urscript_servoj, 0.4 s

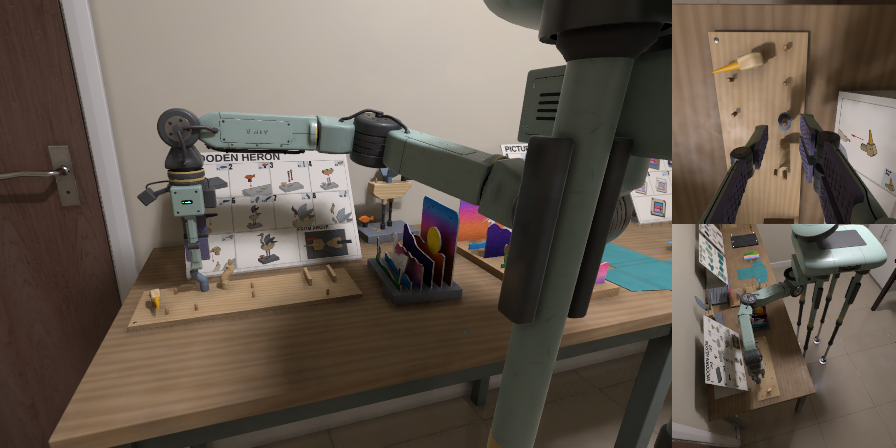R joints -25 102 -91 71 -78 93 1, 532 539 88, 0 0 -100, 100 8 0, 34. Torso joints 617. Base. Camera -156 398 364, 93 -19 -31, -20 -98 1
servoj([-0.4298, 1.7812, -1.5951, 1.2336, -1.3632, 1.6207, 0.0104])
rq_move(183)
set_torso([0.617])
set_base([0.000, 0.000, 0.0000])

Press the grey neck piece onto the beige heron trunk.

servoj([-0.4284, 1.7521, -1.6157, 1.2405, -1.3842, 1.5899, 0.0154])
